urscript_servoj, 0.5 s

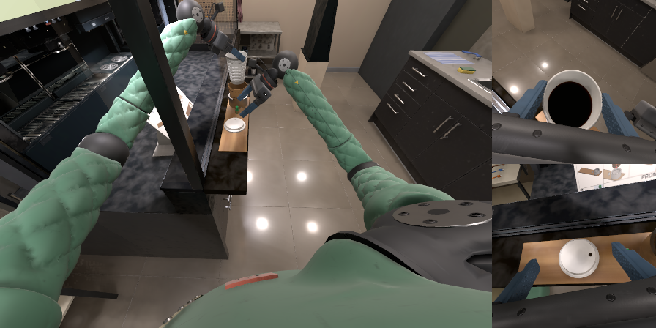R joints 33 41 -15 115 -94 89 -31, 728 -244 1182, 18 70 -69, 97 -26 0, 110. L joints 71 1 -48 74 -105 73 -22, 902 -287 1306, 12 -76 -64, -99 -16 0, 79. Torso joints 818. Base. Camera 139 -33 1572, 59 -23 -77, -36 -93 0
servoj([0.5782, 0.7150, -0.2551, 2.0054, -1.6360, 1.5591, -0.5373]) # right
rq_move(1) # right
servoj([1.2355, 0.0191, -0.8451, 1.2939, -1.8328, 1.2806, -0.3906]) # left
rq_move(71) # left
set_torso([0.818])
set_base([0.000, 0.000, 0.0000])

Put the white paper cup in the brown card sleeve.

servoj([0.5520, 0.7048, -0.2728, 2.0017, -1.6681, 1.5300, -0.5606]) # right
rq_move(15) # right
servoj([1.2032, 0.0248, -0.8542, 1.2990, -1.8449, 1.2593, -0.4068]) # left
rq_move(77) # left
set_base([0.000, 0.000, 0.0002])
